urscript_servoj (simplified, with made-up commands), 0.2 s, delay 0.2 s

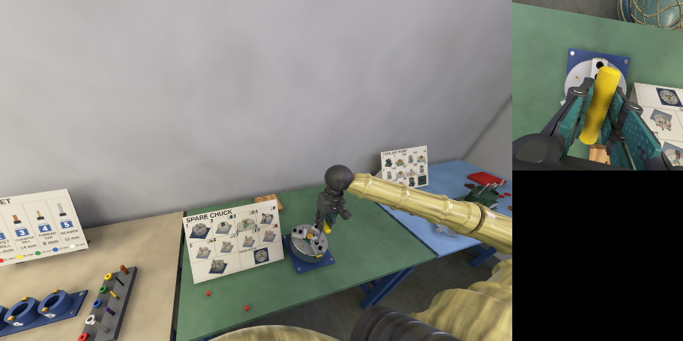R joints 130 99 50 136 86 94 -124, 438 -465 264, 0 0 -100, 29 96 0, 20. Torso joints 788. Base. Camera 131 -36 834, 76 -33 -57, -40 -92 0
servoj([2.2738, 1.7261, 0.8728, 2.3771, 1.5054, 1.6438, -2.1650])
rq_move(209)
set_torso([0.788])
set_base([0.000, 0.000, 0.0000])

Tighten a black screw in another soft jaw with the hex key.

servoj([2.2801, 1.7342, 0.8662, 2.3745, 1.5049, 1.6433, -1.3280])
rq_move(255)
set_base([0.000, 0.000, 0.0001])
